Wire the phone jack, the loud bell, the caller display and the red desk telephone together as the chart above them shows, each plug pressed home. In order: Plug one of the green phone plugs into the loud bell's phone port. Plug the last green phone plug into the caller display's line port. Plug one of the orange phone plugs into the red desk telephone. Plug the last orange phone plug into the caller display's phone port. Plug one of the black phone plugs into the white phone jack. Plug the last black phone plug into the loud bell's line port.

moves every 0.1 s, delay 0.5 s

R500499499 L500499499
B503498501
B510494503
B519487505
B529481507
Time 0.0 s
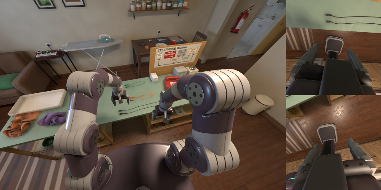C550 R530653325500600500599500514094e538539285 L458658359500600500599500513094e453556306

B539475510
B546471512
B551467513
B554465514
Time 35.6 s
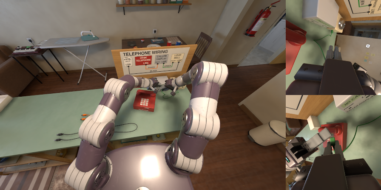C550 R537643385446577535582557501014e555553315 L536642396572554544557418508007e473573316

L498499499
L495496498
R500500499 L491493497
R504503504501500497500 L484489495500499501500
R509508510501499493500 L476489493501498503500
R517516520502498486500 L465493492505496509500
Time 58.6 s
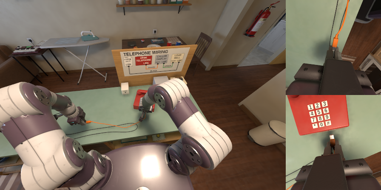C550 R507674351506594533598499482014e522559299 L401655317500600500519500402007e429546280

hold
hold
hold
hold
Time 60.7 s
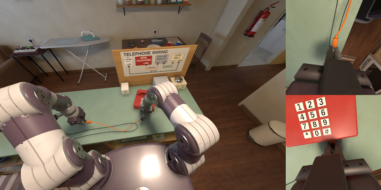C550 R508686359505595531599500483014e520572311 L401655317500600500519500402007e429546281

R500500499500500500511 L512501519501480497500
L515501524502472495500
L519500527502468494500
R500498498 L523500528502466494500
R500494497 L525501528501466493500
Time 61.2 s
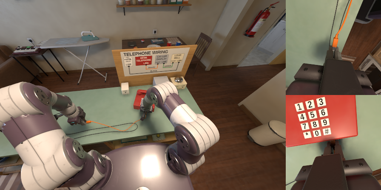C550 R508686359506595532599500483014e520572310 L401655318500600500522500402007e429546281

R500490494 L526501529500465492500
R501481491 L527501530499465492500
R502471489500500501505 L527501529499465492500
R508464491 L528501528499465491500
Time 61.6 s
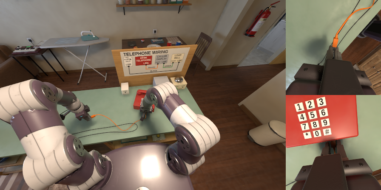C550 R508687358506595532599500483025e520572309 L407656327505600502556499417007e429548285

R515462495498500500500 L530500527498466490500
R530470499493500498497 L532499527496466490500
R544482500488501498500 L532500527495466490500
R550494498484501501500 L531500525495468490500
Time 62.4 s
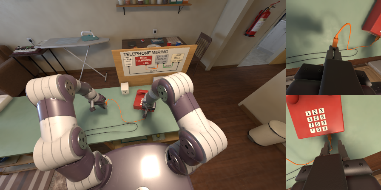C550 R514668354505596529599499484030e526554304 L430657352521597510598478503007e433554299

R513481518507492527500e537504503 L536502518491470488500
R513476527515493527500e535502502 L537501519490469488500e505507509
R516473532520495523500 L539501518489469487500
R517475529519497518500 L541500517488470487500
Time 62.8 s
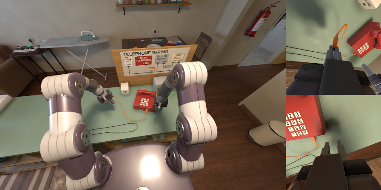C550 R533666352496600506599505485027e538550311 L442658361529595512582468547007e437557303

R514480521514498512500 L541498515486470487500
R508488512508499507500 L541497513485470486500
R503495504504499503500 L541498512485471486500
R500498500 L542498512484472486500
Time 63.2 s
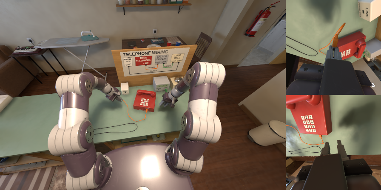C550 R539660359459591510591541497027e553552313 L457659369538591514549467581007e441561309

R499499499 L542498509483472486500
L543497507482472486500
L544497505481473486500
L544497505480474486500
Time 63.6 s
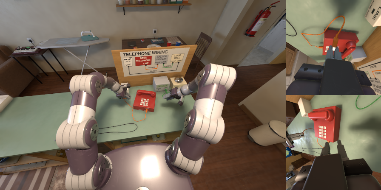C550 R544652369442578525581557510027e561554312 L474660376548586515504481598007e447565314

L544496504479475487500
L544496503477476487500
L543496501477476487500
L543497499476476487500
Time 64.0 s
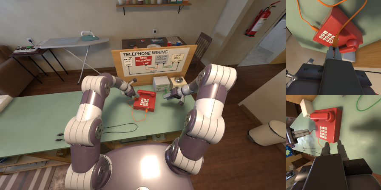C550 R545651369442577526581558511027e562554312 L492659380558580515463509592007e454570317

L542498496475477487500
L541499495475479488500
L538499495476481488500
L533499496479484488500
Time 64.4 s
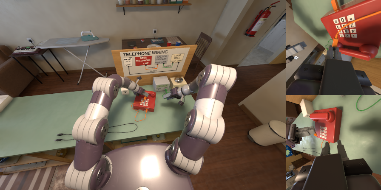C550 R545651369442577526581558511027e562554312 L511658382567573514438544565007e462574320

L524498497486489490500
L514497497492494494500
L505498498497497497500
hold
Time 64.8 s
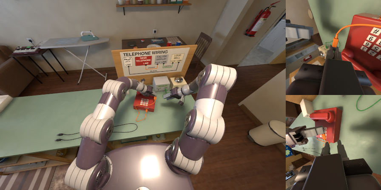C550 R545651369442577526581558511027e561554312 L529658382574566512433571522007e469579321

hold
L499499499500500500500
hold
hold
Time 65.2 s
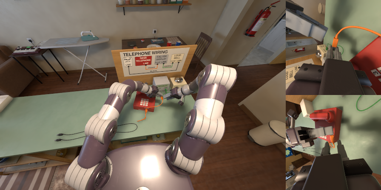C550 R544651369442577526581558511027e561554312 L540658380581558511442581493007e474584322

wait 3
R498499499 L498498499
hold
hold
L499499498
hold
R498499499
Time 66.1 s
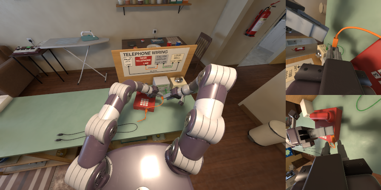C550 R544651369442577526581558511027e561554312 L541658380581558511443582492007e474584322

R495504499
R491509500
R489512502500501500500
R487513504
R490511502 L499499499
R494506501501500500473
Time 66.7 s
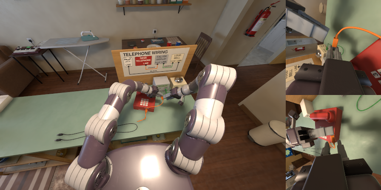C550 R544652369442577526581558511027e561554312 L540658380581558511443582492007e474583322

R497502500
hold
R499499499
hold
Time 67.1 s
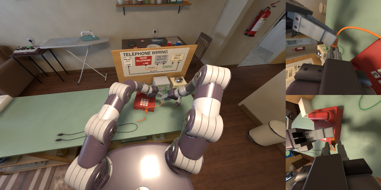C550 R540657371442577526581558510027e560557315 L540658380581558511443582492007e474583322

hold
hold
hold
L500499498500500500515
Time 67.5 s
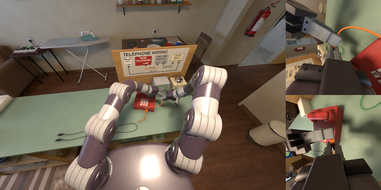C550 R539659371442577527581558511014e559558316 L540658380581558511443582493007e474584322

hold
L499499499
hold
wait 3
L495496499
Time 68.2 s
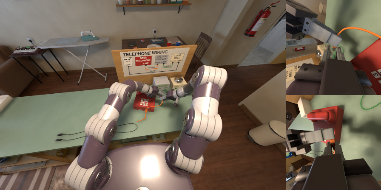C550 R539659371442577527581558511014e559558316 L540658380581558511443582493022e474583322

R499499500500500499500 L490493500
R499500505500500497500 L482489501
R500502513501500493500 L474487503501500501500
R501506528502500487500 L463491507504501503500
R502509541503500482500 L454498511507503506500
R503509549503500478500 L446506515510504508500
R503508553504501476500 L440510517512505510500
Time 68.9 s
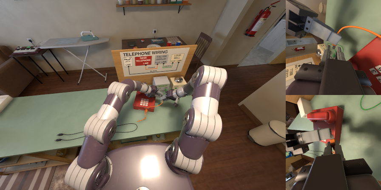C550 R538659371442577527581557511014e559558317 L538656381581558511443582492022e472582322

R503506552505501476500 L437511515513506511500
R503504549505501478500 L434511512513507511500
R502502537504501483500 L433512509512507511500
R501501524503500488500 L433513507512507512500
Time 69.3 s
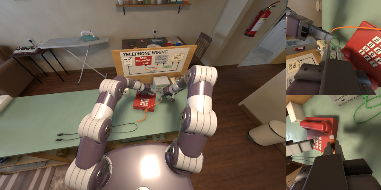C550 R540662385459587528591539513014e555560321 L521654385578561514438579500022e465578322

R500500512502500493500 L435513502511507513500
L436512497510507513500
L435512494509508513500
L433512493509508513500
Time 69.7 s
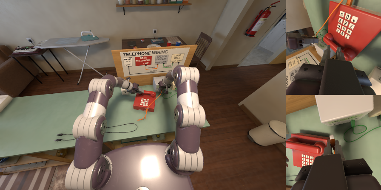C550 R541665406488594532599508513014e547568330 L495659391570569519428567519022e453578323

L435512491508508512500
L437511489507509512500
L436510486506509513500
L434510481505509513500
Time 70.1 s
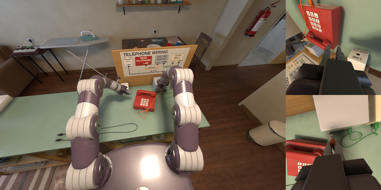C550 R541666411496594534599500513014e543572333 L468665392559577524421550536022e441578323

L434509477504510513500
L436507475504510513500
L438505473503510513500
L441504471502510512500
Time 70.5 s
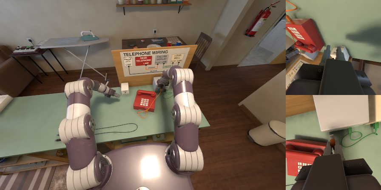C550 R542666411496594534599500513014e543572333 L441670388549583526420531551022e429579320

L443505470501511512500
L444507469501511512500
L446509465500511512500
L449509460499511511500
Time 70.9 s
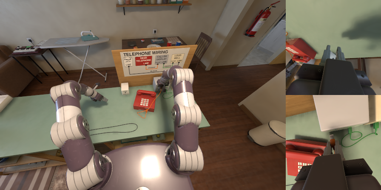C550 R542666411496594534599500513014e544572333 L414673379537589526424513563022e418579316

L450507457498511510500
L451505456498511510500
L453503453497512510500
L455502449496512510500
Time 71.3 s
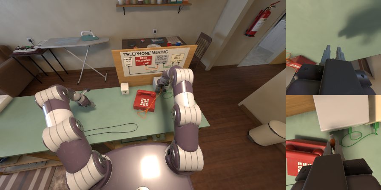C550 R542666411496594534599500513014e544572334 L390676366527594524433500574022e408579310

L457500448496512509500
L459499448495512508500
L461500445494512507500
L464502444494513506500
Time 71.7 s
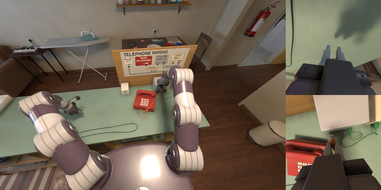C550 R542666411496594534599500513014e544572334 L369679349517597518447493584022e399579302

L468503444494513506500
L471504447494511505500
L477503458495509504500
L485501471496506503500
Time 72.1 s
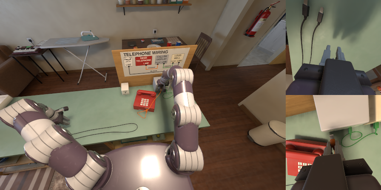C550 R542666411496594534599500513014e544572334 L351680327508599511463493593022e392578292

L492499485
hold
hold
L501499499
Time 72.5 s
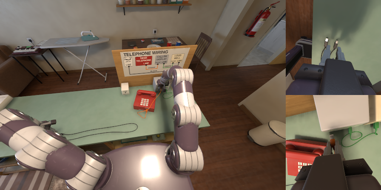C550 R542666411496594534599500513014e544572334 L338681305503600503480498598022e386579282

L501499499
hold
hold
hold
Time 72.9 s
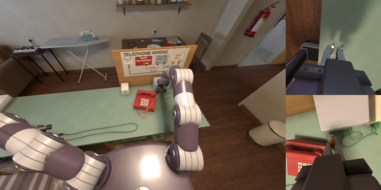C550 R542666411496594534599500513014e544572334 L335682300501600500483500599022e384580279

hold
R503500499 L502499500
L503499500
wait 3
R502498500 L502499499500501501500
R503498500500499501500 L503500498
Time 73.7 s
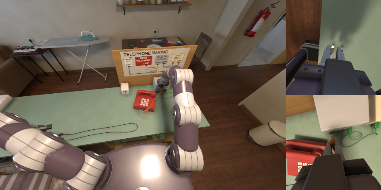C550 R542666411496594534599500513014e544572334 L335682300501600500483500599022e384580279

hold
R502499499
hold
hold
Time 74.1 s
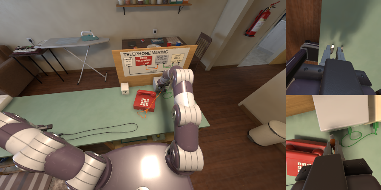C550 R542666411496594534599500513014e544572334 L335682300500600500484500599022e384579279

R501506499
R501515498
R502527497
R502535497
R502538498
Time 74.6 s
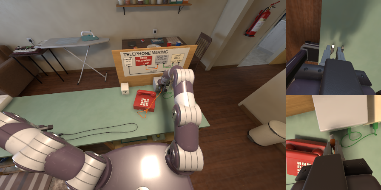C550 R543665411495594534599500514014e545572334 L336682300500600500484500599022e384579279

R502533501
R502523501
R502512500500501499500
R501504500
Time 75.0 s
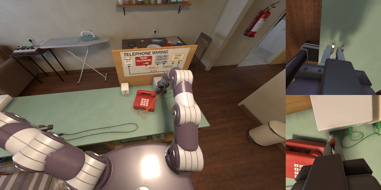C550 R543672411495594534599501514014e545576336 L336682300500600500484500599022e384579279

R500500499500500500500
R501499499
hold
hold
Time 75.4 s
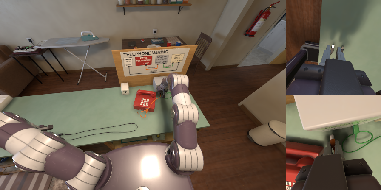C550 R543686411495594533599501514014e545585339 L336682299500600500484500599022e384579279

hold
R499500505501500500500
R497501509
R497501509
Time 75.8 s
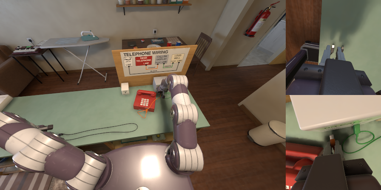C550 R543687411496594533599500514014e545586340 L336682300500600500484500599022e384579279

R499500506
R501499505
R501499505
R500500507
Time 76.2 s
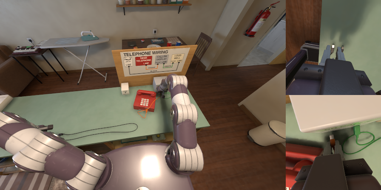C550 R543687412496594534599500514014e545587340 L336682300500600500484500599022e384579279

R500500509
R500500510
R500500511
R500500510
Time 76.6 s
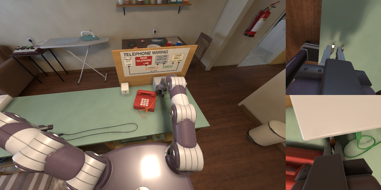C550 R542687416496594534599500514014e544590341 L336682300500600500484500599022e384579279

R500500509
hold
R500500510
hold
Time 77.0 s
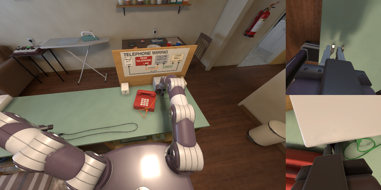C550 R542687419496594533599500514014e544593343 L336682300500600500484500599022e384579280

hold
R500501504503500501500 L500505502
R501501499503500501515 L500512502
R501501498502500500511 L500518502
L501520502501501500500
R501498497 L502517500
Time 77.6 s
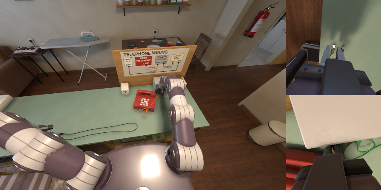C550 R542687420496595532599500514014e544594344 L336682300500600500484500599022e384579281

R502496497 L501512499
R502493498 L501507500
R501488497 L502505500500500500478
R500479495
